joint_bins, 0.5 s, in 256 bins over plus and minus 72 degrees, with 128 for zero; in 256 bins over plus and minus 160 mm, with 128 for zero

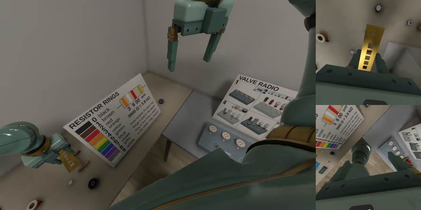R joints 130 54 -88 118 -107 135 -161, 342 -230 462, 0 0 -100, 0 -100 0, 110. L joints 100 57 -123 114 101 -73 107, 401 288 110, 0 0 -100, 47 -88 0, 42. Torso joints 376. Base. Camera 123 -32 608, 58 -26 -77, -41 -91 0

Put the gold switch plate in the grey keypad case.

129 128 128 128 128 129 127 255 123 164 127 153 111 123 82 73 126 128 128 128
